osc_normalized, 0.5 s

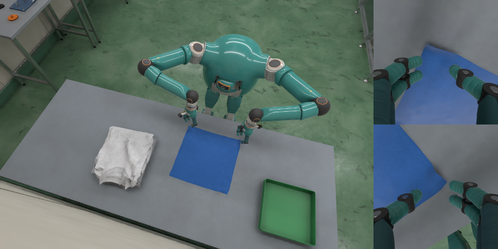R 427 -163 78, 12 1 -99, -64 -76 -9, 38, tips 0 -28 146, 12 27 147, -12 27 147. L 437 161 76, 11 -7 -99, 92 39 7, 37, tips 0 28 146, 12 -27 147, -12 -26 147. Base. Camera 1034 -12 1218, -45 -13 -88, -29 96 1

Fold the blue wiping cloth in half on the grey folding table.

[0.004, 0.019, -0.005, 0.035, 0.052, -0.555, 0.38, 0.000, 0.000, 0.000, 0.000, 0.000, 0.000, 0.000, 0.000, 0.000, 0.003, -0.013, 0.006, 0.060, 0.030, -0.272, 0.39, 0.000, 0.008, 0.000, 0.000, 0.000, 0.000, 0.000, -0.007, 0.000, 0.000, 0.000, 0.000]
